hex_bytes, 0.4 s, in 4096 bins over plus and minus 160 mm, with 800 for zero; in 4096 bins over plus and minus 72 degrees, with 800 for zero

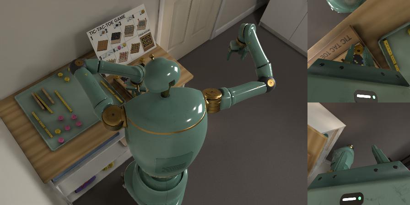R 538 1182 1056, 0 100 0, 100 0 6, 75. L -28 1328 871, 0 100 0, -100 0 9, 25. Base. Camera 1386, 5 85 53, 100 -5 0

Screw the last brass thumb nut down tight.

80080080080080080050E80D8008017FF801967CD9800800800
